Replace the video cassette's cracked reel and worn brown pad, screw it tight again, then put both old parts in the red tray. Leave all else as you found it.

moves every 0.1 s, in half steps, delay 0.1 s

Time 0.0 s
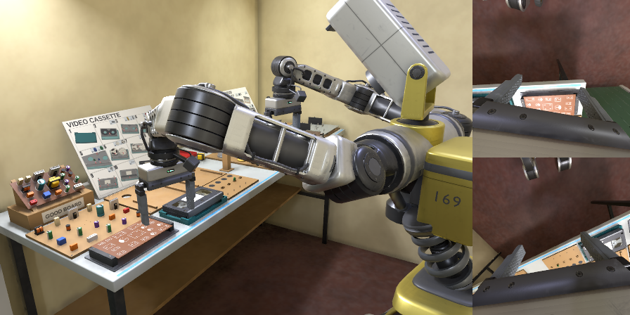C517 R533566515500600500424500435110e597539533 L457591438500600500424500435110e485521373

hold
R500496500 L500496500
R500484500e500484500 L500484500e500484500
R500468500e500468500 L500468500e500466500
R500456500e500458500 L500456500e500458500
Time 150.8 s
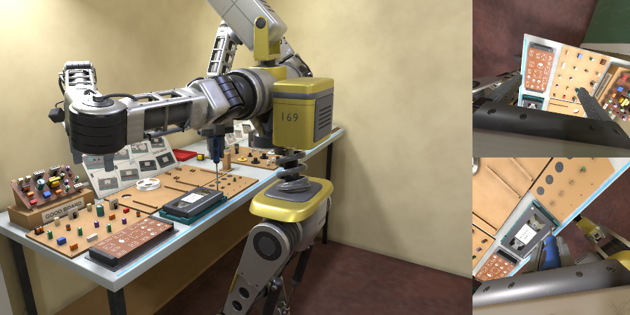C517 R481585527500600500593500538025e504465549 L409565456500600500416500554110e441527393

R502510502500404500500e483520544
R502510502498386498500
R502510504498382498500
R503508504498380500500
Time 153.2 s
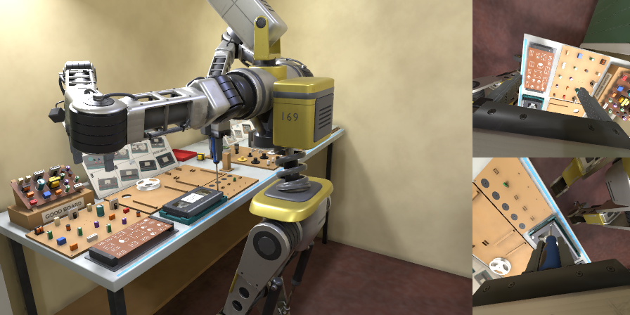C517 R480584527501600500575500433025e496496589 L409565456500600500416500554110e441527393

hold
R500508502500494502500
hold
hold
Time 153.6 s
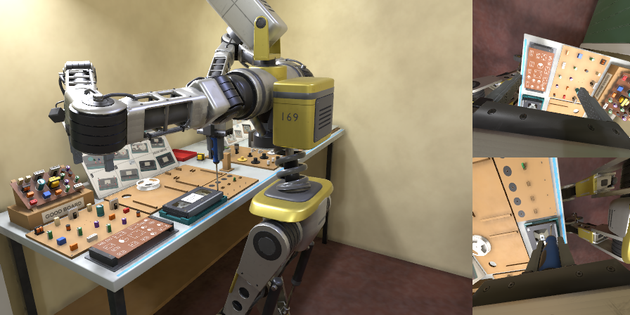C517 R480584527500600500586500450025e496496589 L409565456500600500416500554110e441527393

R498500500
R500494500500506500500
R500492502500548500500
R498496502500594500500e505482493
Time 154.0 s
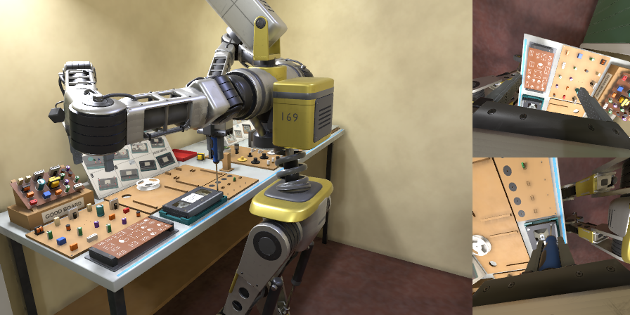C517 R480584527501600500582500443025e496496590 L409565456500600500416500554110e441527393

R498500502500612500500
R498500502500616500500
R500500500500616500500e502478486
R500500502502616500500
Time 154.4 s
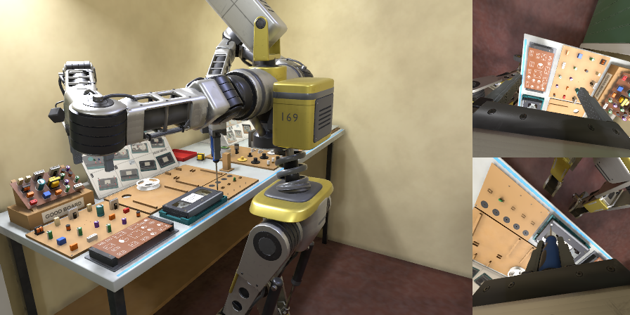C517 R480584528501600500512500401025e497491587 L409565456500600500416500554110e440527393

R500500500500616500500
R502500500500618500500e506476485
R502500502500616500500
R502500500500616500500
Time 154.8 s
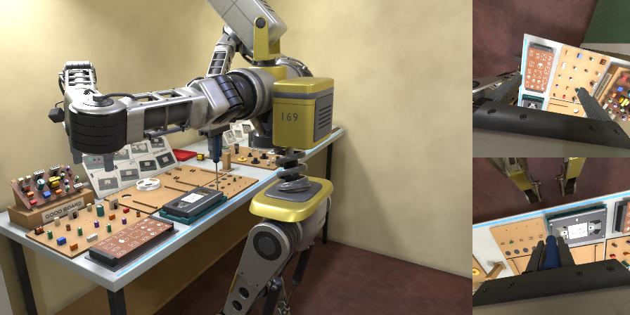C517 R480584528501600500430500429025e498486583 L409565456500600500416500554110e441527393

R502500500500616500500e505470474
R502500502500616500500
R502500500500616500500
R502500500500618500500e506468465
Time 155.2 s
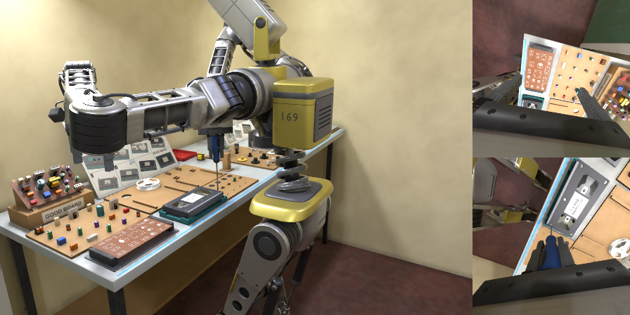C517 R481584528500600500401500510025e499480578 L409565456500600500416500554110e441527393

R500498500502616500500
R500498498502616500500
R500500498500616500500
R500500498500616500500e512468447
